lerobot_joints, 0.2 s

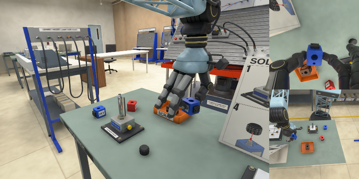R joints 39 73 74 65 -68 83 -157, 903 -134 930, 1 0 -100, -100 1 -1, 33, tips 0 -29 175, 30 95 176, 0 27 178, -30 105 172. Torso joints 471. Camera 574 -483 1135, 34 88 -33, 93 -37 -4
{"j1.pos": 38.9, "j2.pos": 73.1, "j3.pos": 73.8, "j4.pos": 64.8, "j5.pos": -67.9, "j6.pos": 82.9, "j7.pos": -157.5, "grip.pos": 21, "thumb_x.pos": 0.0, "thumb_y.pos": -28.5, "thumb_z.pos": 175.1, "index_x.pos": 30.3, "index_y.pos": 94.8, "index_z.pos": 176.1, "middle_x.pos": 0.0, "middle_y.pos": 27.5, "middle_z.pos": 177.7, "ring_x.pos": -30.3, "ring_y.pos": 104.7, "ring_z.pos": 172.4, "t1.pos": 471.0}

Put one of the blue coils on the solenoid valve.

{"j1.pos": 40.5, "j2.pos": 69.8, "j3.pos": 73.7, "j4.pos": 69.9, "j5.pos": -65.3, "j6.pos": 82.7, "j7.pos": -145.6, "grip.pos": 12, "thumb_x.pos": 0.0, "thumb_y.pos": 1.7, "thumb_z.pos": 162.1, "index_x.pos": 30.3, "index_y.pos": 94.6, "index_z.pos": 176.2, "middle_x.pos": 0.0, "middle_y.pos": -19.6, "middle_z.pos": 153.7, "ring_x.pos": -30.3, "ring_y.pos": 108.7, "ring_z.pos": 169.7, "t1.pos": 471.0}
